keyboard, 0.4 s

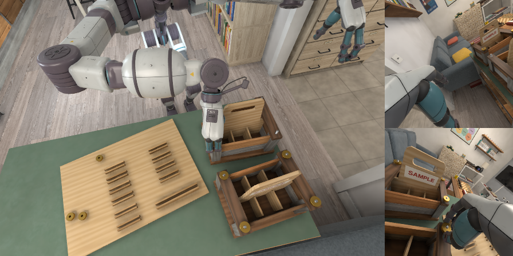R 35 612 293, 1 100 -2, -18 -2 -98, 16, tips 21 39 153, 34 80 155, 9 70 152. L 477 478 605, 1 100 0, -34 0 94, 119, tips 21 14 152, 30 -130 154, 6 -130 154. Camera 1523, -6 86 50, 100 7 0

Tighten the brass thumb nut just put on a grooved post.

R> f2 s1 i1 e6 z4 thumb 0 -4 0 index 0 4 0 middle 0 2 -1
